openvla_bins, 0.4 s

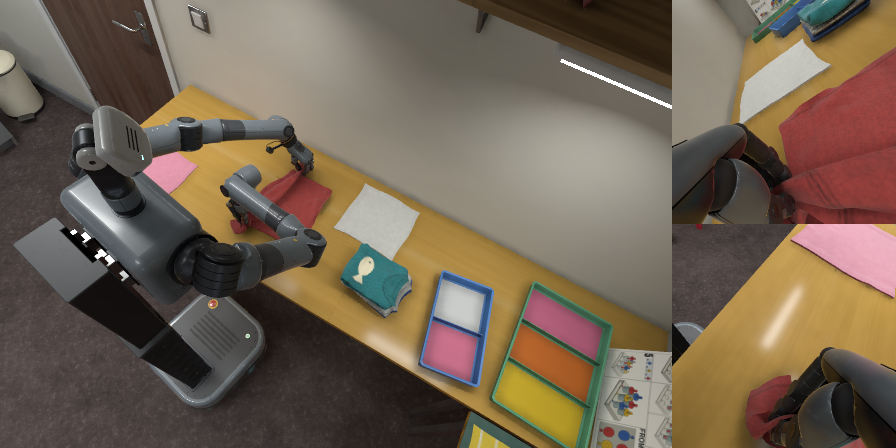R -342 -12 1408, 20 79 58, -80 -21 56, 0, tips 15 40 124, 24 51 125, 6 50 126, -13 48 121. L -143 -220 1560, -11 49 86, -94 -34 7, 0, tips 16 -45 121, 25 -59 124, 6 -58 124, -13 -54 121. Base. Camera 2115, 11 -50 -86

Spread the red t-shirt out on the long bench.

106 114 131 121 137 122 0 128 128 128 128 128 128 128 128 128 128 128 128 106 116 132 124 133 124 0 128 128 128 128 128 128 128 128 128 128 128 128 128 128 128
